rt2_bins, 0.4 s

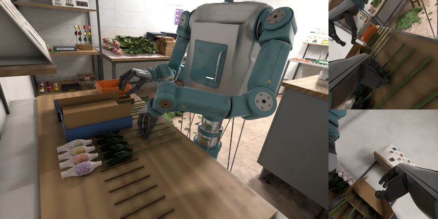R 501 -73 953, 74 11 -67, 66 9 75, 20, tips 15 29 124, 21 64 125, 4 64 125. L 485 85 828, 14 -1 -99, 0 100 -1, 2, tips 15 -38 125, 21 -55 126, 4 -54 126. Base. Camera 767 604 1219, -51 -74 -43, -84 54 7

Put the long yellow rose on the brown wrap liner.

0 132 115 138 127 141 124 202 128 128 128 128 128 128 128 128 128 128 128 143 128 113 128 255 130 115 122 127 135 124 129 130 125 128 128 128
